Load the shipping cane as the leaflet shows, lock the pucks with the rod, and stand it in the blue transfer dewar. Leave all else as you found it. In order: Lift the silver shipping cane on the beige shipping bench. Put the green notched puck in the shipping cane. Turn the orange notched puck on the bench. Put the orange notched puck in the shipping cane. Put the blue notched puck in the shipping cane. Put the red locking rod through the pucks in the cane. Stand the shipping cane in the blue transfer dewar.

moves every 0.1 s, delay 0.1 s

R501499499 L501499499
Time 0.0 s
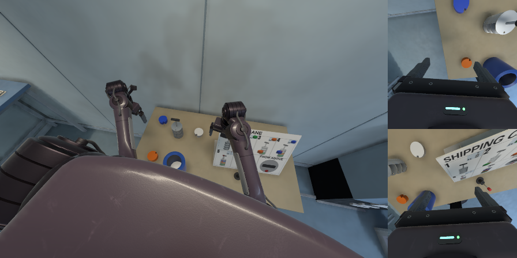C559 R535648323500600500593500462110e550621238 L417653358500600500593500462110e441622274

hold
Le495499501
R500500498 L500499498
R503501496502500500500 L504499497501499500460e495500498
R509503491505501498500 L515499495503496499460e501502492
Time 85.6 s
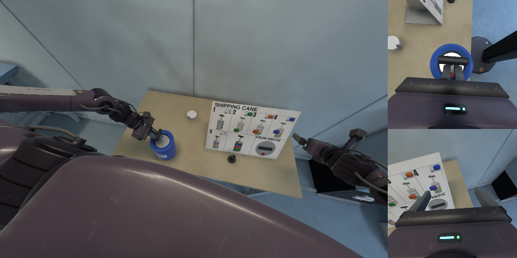C559 R621623310529564571593500462110e616573183 L458645322556582488479500402007e380538287

hold
hold
L499496499
hold
hold
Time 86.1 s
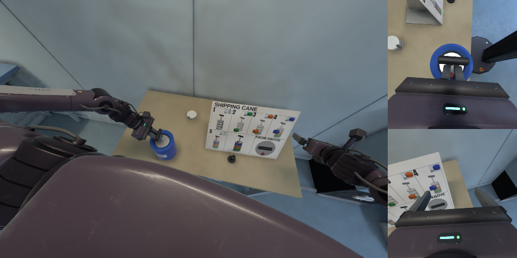C559 R621624310529564571593500462110e616573184 L458645323556582488479500402007e380538287

hold
L499496498
hold
hold
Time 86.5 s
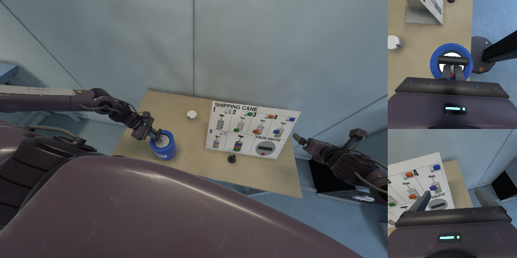C559 R621623310529564571593500462110e616573184 L458645322556582488479500402007e380538287

L500496499
L500496499500500499540
L501499499500500500540
L501499499500500500540
L500499499500500500540
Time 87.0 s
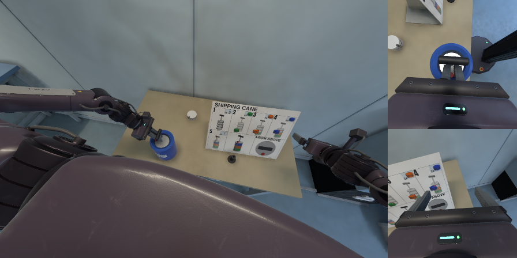C559 R621623310529564571593500462110e616573184 L458645323556582488479500402007e380538287

L500499499500500500540
L499500498500500500540
L499500498500500500537
hold
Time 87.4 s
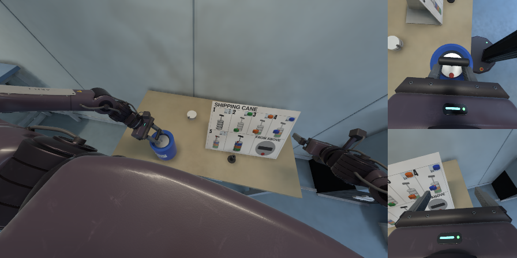C559 R621624310529564571593500462110e616573184 L458645323556582488479500402047e380538287

hold
hold
hold
L496496500
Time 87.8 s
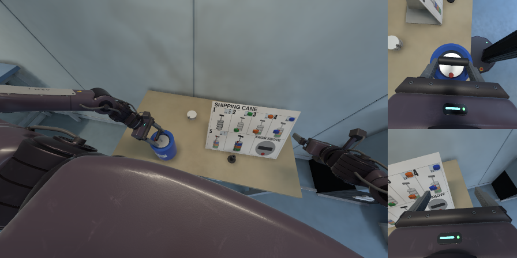C559 R621624310529564571593500462110e616573184 L458645323556582488479500402070e380538287

L490490502
L483483503
L477478504
L470475506
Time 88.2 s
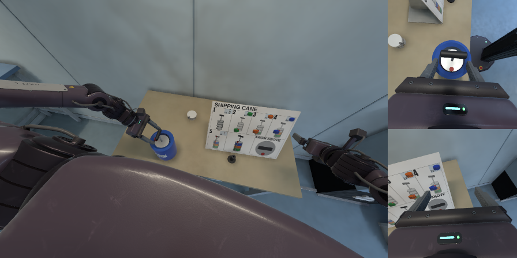C559 R621623310529564571593500462110e616573184 L452640324556582488479500402070e380532285

L465474507
L463474507
L463475506
L470479505
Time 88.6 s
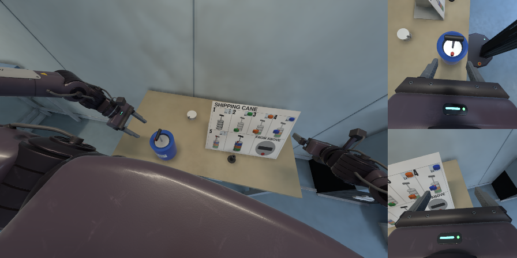C559 R621623310529564571593500462110e616573184 L437628327556582488479500402070e383519279

L479485504
L488492502
L495497500
hold
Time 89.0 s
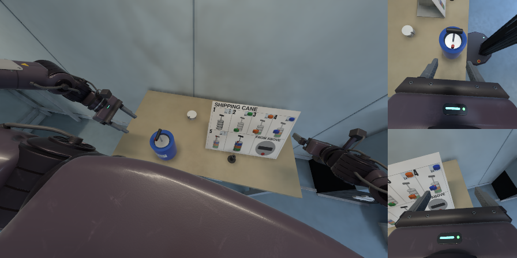C559 R621623310529564571593500462110e616573184 L429623329556582488479500402070e384514276

hold
hold
L500499499
hold
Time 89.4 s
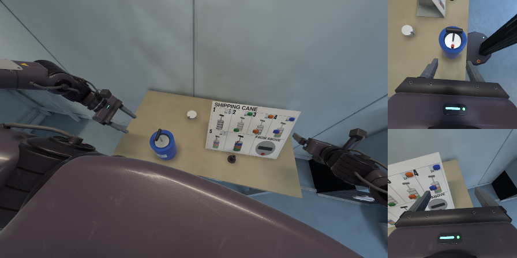C559 R621623310529564571593500462110e616573184 L429623329556582488479500402070e384514276

hold
hold
hold
hold
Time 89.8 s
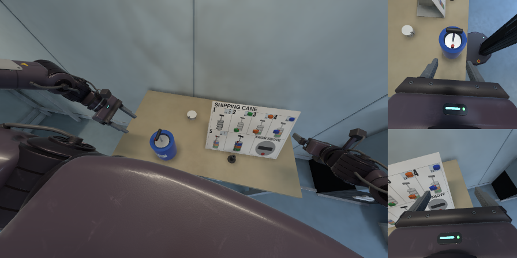C559 R621623310529564571593500462110e616573184 L429623329556582488479500402070e384514276

done
